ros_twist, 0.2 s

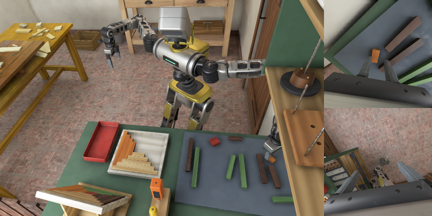R 198 -452 175, 0 0 -100, -87 -50 0, 110. L 98 635 56, 0 0 -100, 97 -26 0, 35. Base. Camera 828 750 1049, -44 -53 -72, -71 70 -8

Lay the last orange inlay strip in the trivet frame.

right_twist: {linear: {x: 0.000, y: 0.000, z: 0.000}, angular: {x: 0.00, y: 0.00, z: 0.00}}
right_gripper: {position: 0.110}
left_twist: {linear: {x: -0.020, y: 0.022, z: -0.065}, angular: {x: -0.03, y: -0.01, z: 0.12}}
left_gripper: {position: 0.035}
cmd_vel: {linear: {x: 0.000, y: 0.000}, angular: {z: 0.00}}
